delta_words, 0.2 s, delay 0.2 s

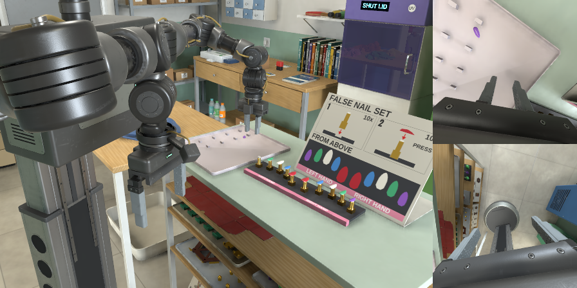R -106 392 612, 0 100 0, -49 0 -87, 110. L 137 552 1393, -1 100 -1, 79 0 -62, 35. Base. Camera 1489, 0 40 92, 100 1 0

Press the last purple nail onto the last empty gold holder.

R right 0 L left 20 down 10 away 87 cw 31 B500500500
